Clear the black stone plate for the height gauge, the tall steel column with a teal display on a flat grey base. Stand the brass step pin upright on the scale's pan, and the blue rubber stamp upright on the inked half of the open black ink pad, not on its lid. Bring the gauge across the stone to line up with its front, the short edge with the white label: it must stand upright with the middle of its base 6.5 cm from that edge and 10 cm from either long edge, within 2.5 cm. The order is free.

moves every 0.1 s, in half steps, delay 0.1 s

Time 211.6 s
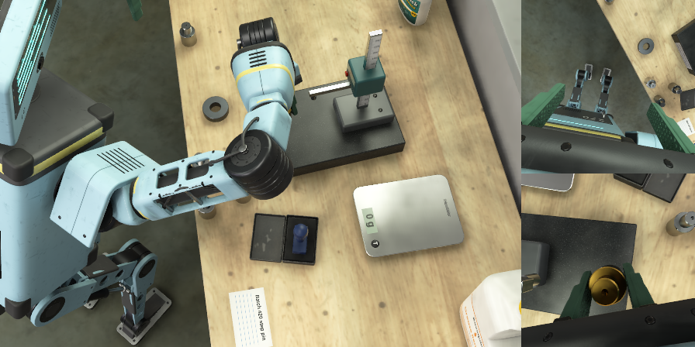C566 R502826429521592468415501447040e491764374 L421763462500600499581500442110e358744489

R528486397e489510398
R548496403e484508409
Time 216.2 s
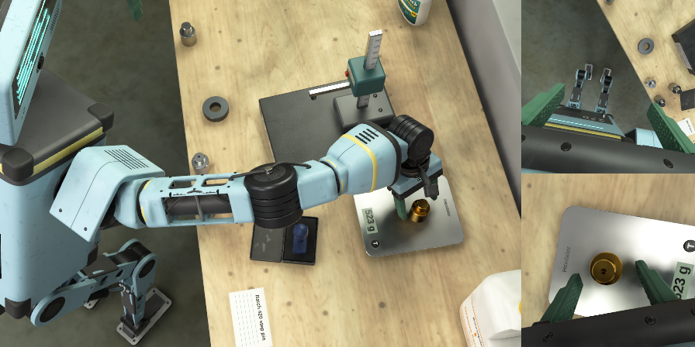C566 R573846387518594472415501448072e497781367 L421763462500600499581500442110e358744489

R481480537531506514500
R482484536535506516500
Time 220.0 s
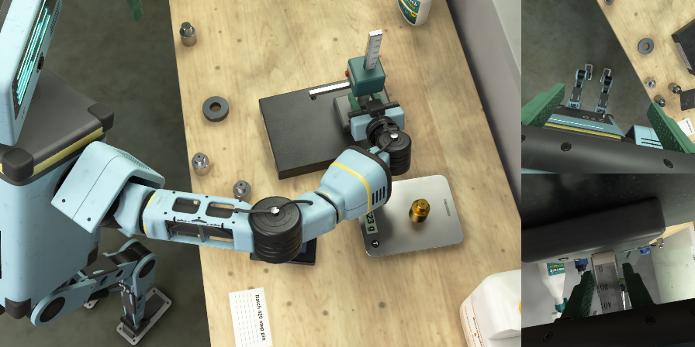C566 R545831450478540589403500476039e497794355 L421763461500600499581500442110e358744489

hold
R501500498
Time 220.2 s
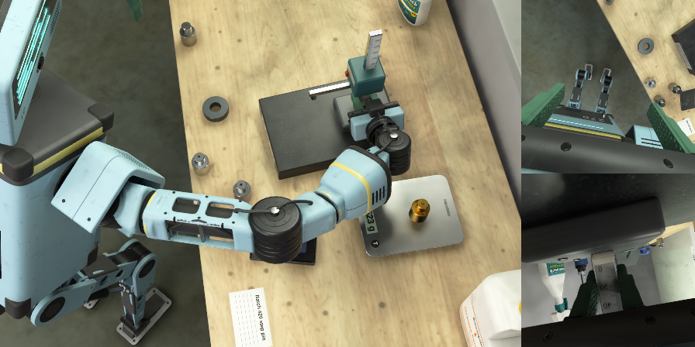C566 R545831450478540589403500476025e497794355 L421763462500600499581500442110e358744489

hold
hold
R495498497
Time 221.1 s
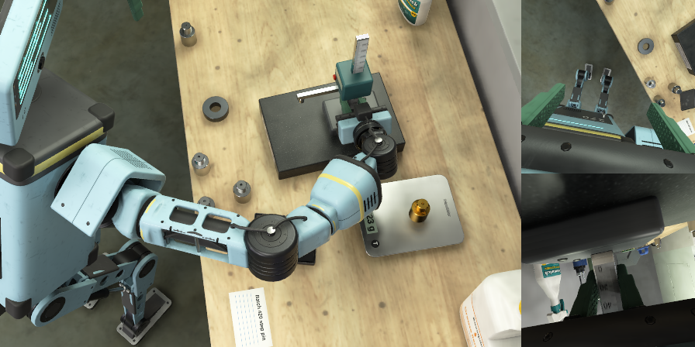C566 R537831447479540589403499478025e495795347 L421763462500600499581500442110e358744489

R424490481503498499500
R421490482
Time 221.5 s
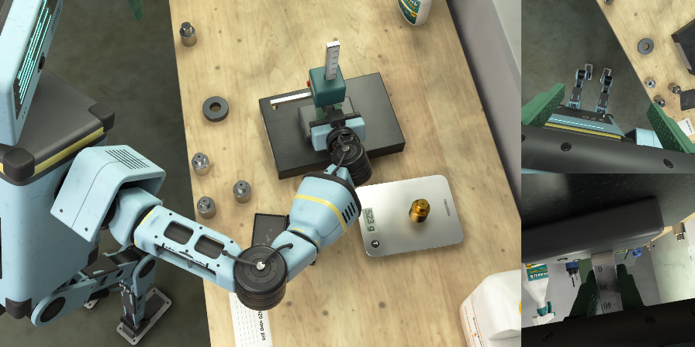C566 R523832444479540589402499478025e490800334 L421763462499600499581500442110e358744489

R430490484
R439490487e476522463
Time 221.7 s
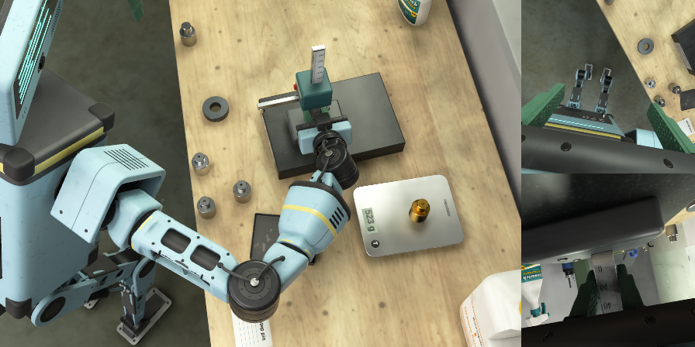C566 R516832442480540589402499478025e487804329 L421763462499600499581500442110e358744489

R452490489
R468490493
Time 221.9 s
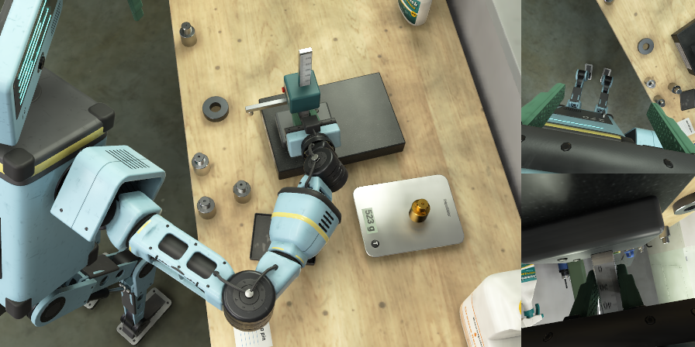C566 R510832440479540589402499478025e484806325 L421763461500600499581500441110e358744489

R478490495
R486492497
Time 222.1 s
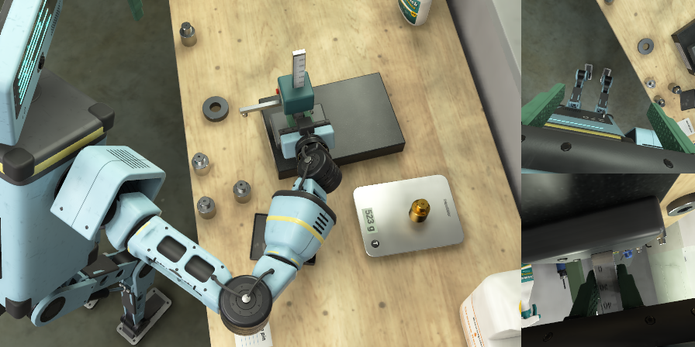C566 R508832440479541589403499478025e483807323 L421763462500600499581500442110e358744489

hold
hold
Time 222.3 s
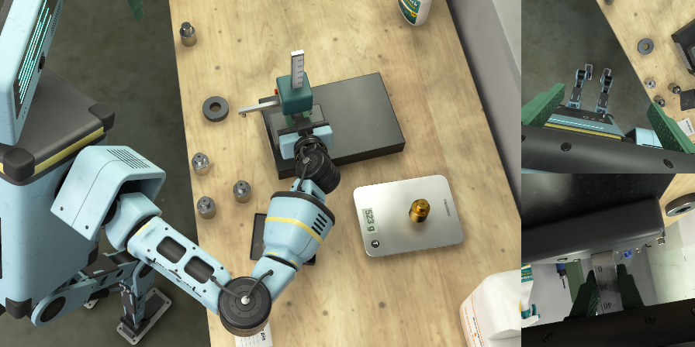C566 R507832440479540589403499478025e482808322 L421763462499600499581500442110e358744489

R496494500503500499540
R499498497503500499540
R502498496502500496540
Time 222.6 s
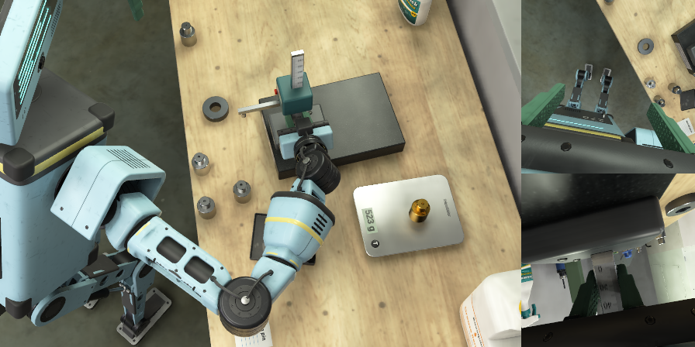C566 R507832440479540589403499478026e482808322 L421763462500600499581500442110e358744489

R504500493501500498530
R506494485
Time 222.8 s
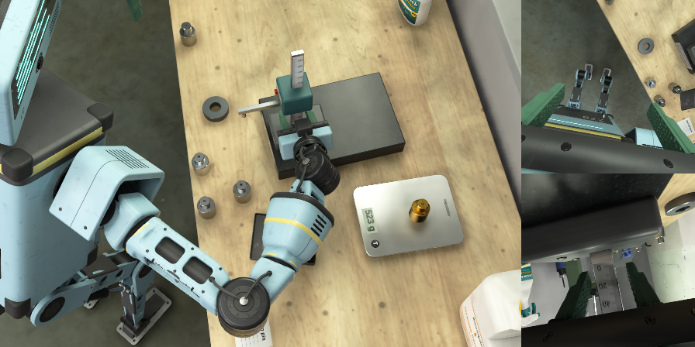C566 R507831439480540589403500478055e482808322 L421763461500600499581500442110e358744489

R506488471
R510476449
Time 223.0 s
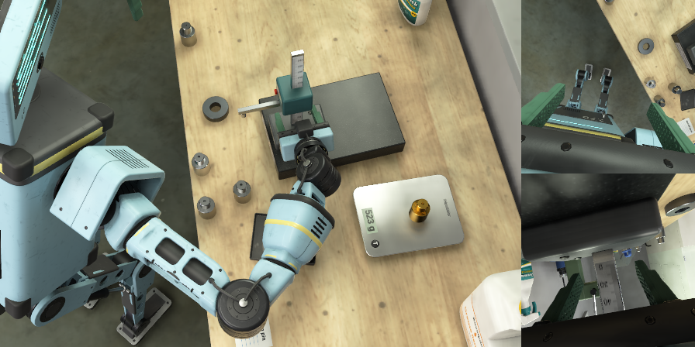C566 R508831438479540590403500478071e481809321 L421763462500600499581500442110e358744489

R515468431
R518470430
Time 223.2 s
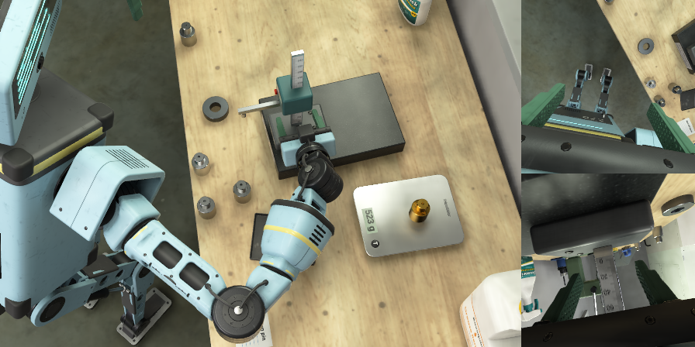C566 R509829433480539590403500478071e479811318 L421763462500600499581500442110e358744489

R515474440
R510482458
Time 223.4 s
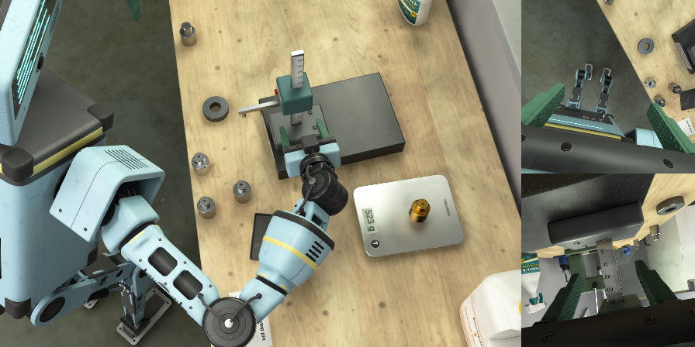C566 R511825425480539590402500478071e475814315 L421763461500600499581500442110e358744489

R506488476
R503494490
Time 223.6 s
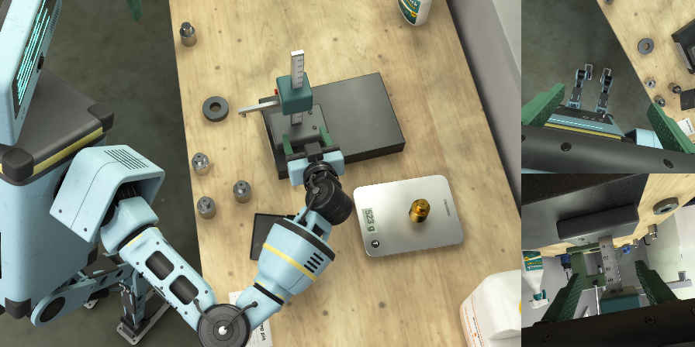C566 R512823420480539590403500478071e473816314 L421763461500600499581500442110e358744489

R502498496
hold
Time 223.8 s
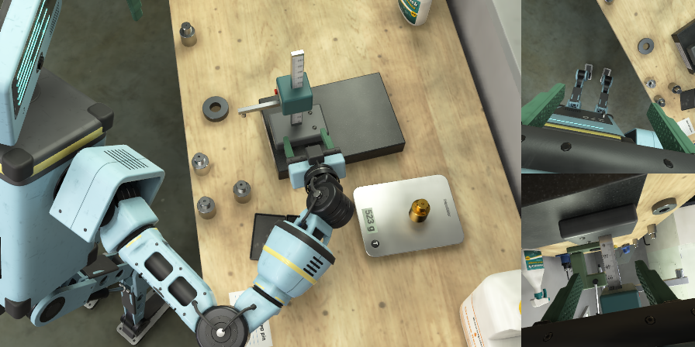C566 R512822418480539590403500478071e473816313 L421763461500600499581500442110e358744489

hold
hold
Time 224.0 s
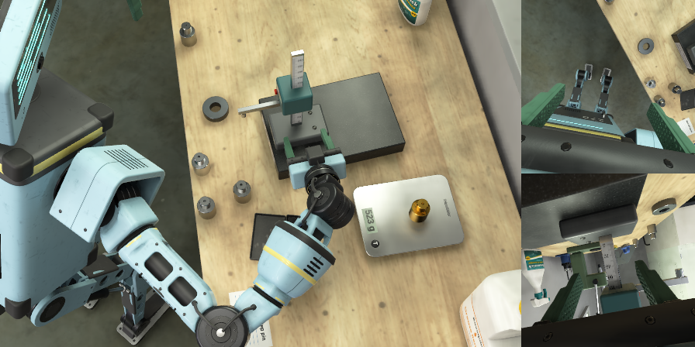C566 R512822418480539590403500478071e473816313 L421763462500600499581500442110e358744489

hold
hold
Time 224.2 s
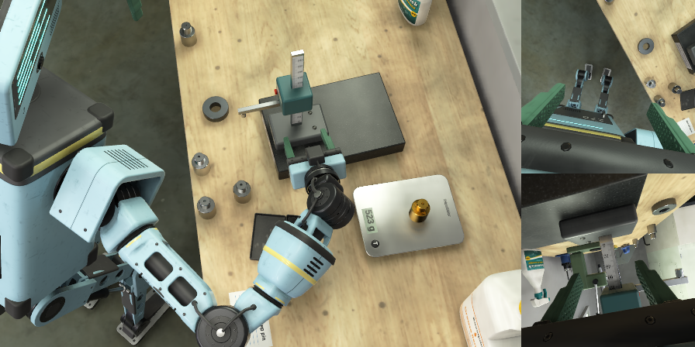C566 R512822418480539590403500478071e473816313 L421763461500600499581500442110e358744489

hold
hold
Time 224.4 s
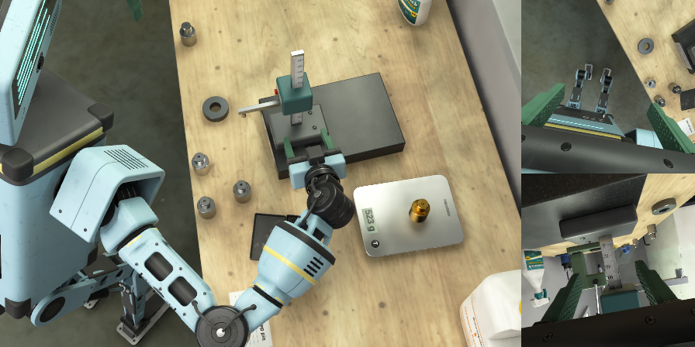C566 R512822418480539590403500478071e473816313 L421763461500600499581500442110e358744489

hold
hold
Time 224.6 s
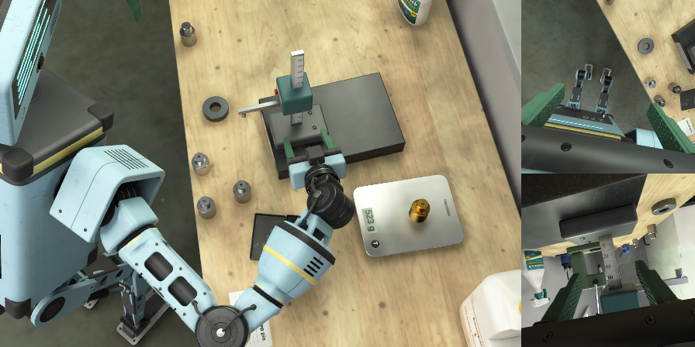C566 R512822418480539590403500478071e473816313 L421763461500600499581500442110e358744489

done
